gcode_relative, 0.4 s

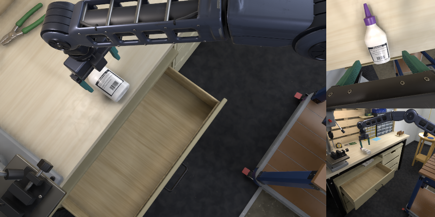R 957 393 925, -23 0 -97, -1 -100 0, 104. Camera 664 508 1783, 12 -15 -98, -80 -60 0

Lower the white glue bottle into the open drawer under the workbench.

G91 G1 X3.1 Y1.3 Z-1.9 A0.1 B0.3 C0.0 S104.0
